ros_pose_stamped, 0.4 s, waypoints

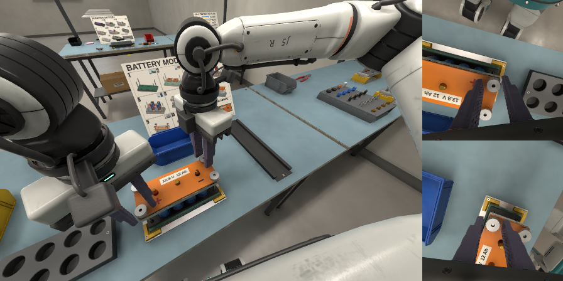R 383 -69 120, 1 0 -100, -91 -41 -1, 33. L 288 87 120, 0 0 -100, -58 82 0, 34. Base. Camera 148 -23 427, 67 -20 -71, -28 -96 0
right_pose: {position: {x: 0.3827, y: -0.0693, z: 0.1199}, orientation: {x: -0.838, y: 0.545, z: -0.001, w: 0.003}}
right_gripper: {position: 0.0334}
left_pose: {position: {x: 0.2876, y: 0.0874, z: 0.1204}, orientation: {x: 0.302, y: -0.953, z: 0.002, w: 0.000}}
left_gripper: {position: 0.0335}
base: {forward: 0.0000, left: 0.0000, turn_left: 0.000}

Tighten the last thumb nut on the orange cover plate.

right_pose: {position: {x: 0.3824, y: -0.0692, z: 0.1201}, orientation: {x: -0.949, y: 0.314, z: -0.001, w: 0.001}}
right_gripper: {position: 0.0124}
left_pose: {position: {x: 0.2877, y: 0.0864, z: 0.1202}, orientation: {x: 0.532, y: -0.846, z: 0.002, w: 0.000}}
left_gripper: {position: 0.0125}
base: {forward: -0.0001, left: 0.0000, turn_left: 0.000}
